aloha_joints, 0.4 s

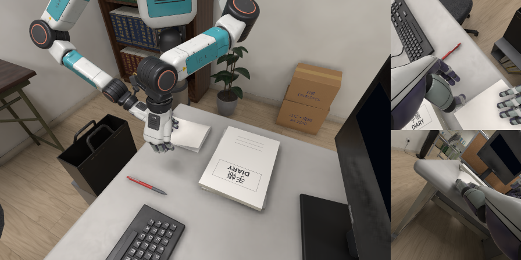R joints -12 51 -37 111 44 -11 -17, 312 -140 655, 21 24 -95, 65 69 32, 26, tips 55 104 74, 27 140 92, 4 150 96, -18 141 93, -40 121 81. L joints 70 -5 -84 61 63 -78 22, 496 -145 793, -36 34 -87, -63 60 49, 31, tips 15 -24 122, 21 -71 123, 4 -71 123, -12 -70 119, -28 -72 108. Torso joints 388. Camera 947 -186 1273, -67 21 -71, 31 95 -2
[1.226, -0.084, -1.468, 1.057, 1.098, -1.366, 0.386, 0.33, 0.015, -0.024, 0.122, 0.021, -0.071, 0.123, 0.004, -0.071, 0.123, -0.012, -0.070, 0.119, -0.028, -0.072, 0.108, -0.208, 0.888, -0.643, 1.937, 0.762, -0.191, -0.288, 0.28, 0.055, 0.104, 0.074, 0.027, 0.140, 0.092, 0.004, 0.150, 0.096, -0.018, 0.141, 0.093, -0.040, 0.121, 0.081, 0.388]

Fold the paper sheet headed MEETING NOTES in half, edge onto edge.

[1.210, 0.031, -1.487, 1.251, 0.950, -1.128, 0.499, 0.33, 0.015, -0.025, 0.122, 0.021, -0.071, 0.123, 0.004, -0.071, 0.123, -0.012, -0.070, 0.119, -0.028, -0.072, 0.108, -0.204, 0.881, -0.642, 1.934, 0.758, -0.228, -0.285, 0.12, 0.055, 0.104, 0.074, 0.027, 0.139, 0.094, 0.006, 0.143, 0.104, -0.016, 0.139, 0.096, -0.040, 0.120, 0.082, 0.388]
